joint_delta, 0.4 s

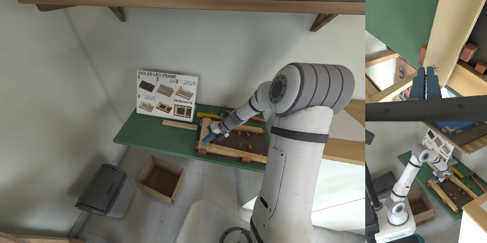R joints -21 33 114 48 55 -53, 426 286 893, -36 51 -78, 49 -61 -62, 2. Torso joints 477. Base. Head 29 47. Camera -8 187 1508, 60 33 -73, 49 -87 0

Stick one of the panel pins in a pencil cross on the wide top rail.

R495509497502490499498 B500500500 E501500
